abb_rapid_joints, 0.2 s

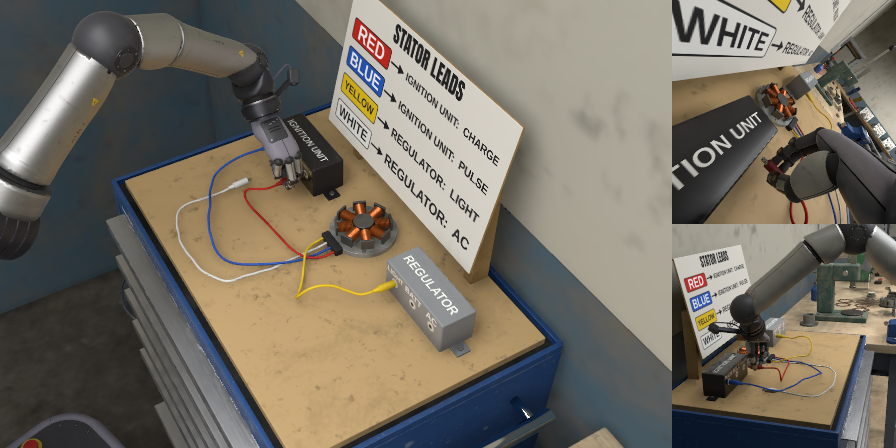R joints 134 2 3 83 -42 -68 128, 528 -252 43, 2 1 -100, -27 -96 -1, 6, tips 13 31 103, 20 49 104, 5 49 104, -8 36 47. Torso joints 812. Base. Camera -227 -1091 1067, 51 49 -71, 69 -72 0
MoveAbsJ [133.5,1.8,2.6,82.6,-41.6,-68.4,128.4], vmax, fine, tool0;
g_MoveTo 5.6;
Set_thumb [12.6,30.7,103.2];
Set_index [19.7,48.5,104.4];
Set_middle [5.0,49.2,104.4];
Set_ring [-8.2,35.8,46.9];
Set_torso [812.2];
Set_base [0.0,0.0,0.0];

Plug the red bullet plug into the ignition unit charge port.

MoveAbsJ [132.9,2.0,2.9,82.2,-43.2,-67.4,129.7], vmax, fine, tool0;
g_MoveTo 0.0;
Set_thumb [14.5,49.8,95.2];
Set_index [17.5,38.7,100.3];
Set_middle [4.6,41.0,100.3];
Set_ring [-8.1,35.9,46.8];
Set_base [0.1,0.2,0.0];
